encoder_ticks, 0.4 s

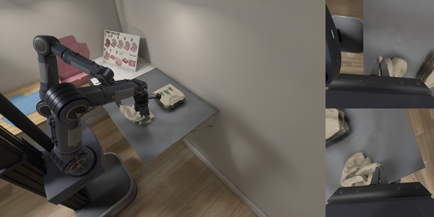R joints -12 22 -4 99 -21 60 44, 465 -196 919, 5 1 -100, -44 -90 -3, 2. L joints -24 31 17 103 -30 62 -33, 391 6 915, 5 0 -100, 100 1 5, 4. Torso joints 430. Base. Camera 225 -729 1582, 38 57 -73, 79 -61 -7
1917,2303,2005,3173,1806,2732,2554,2,1775,2396,2239,3222,1711,2749,1669,4,430,0,0,2048

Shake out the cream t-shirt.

1857,2247,1984,3175,1811,2769,2748,0,1775,2344,2246,3199,1715,2803,1642,2,430,0,0,2048
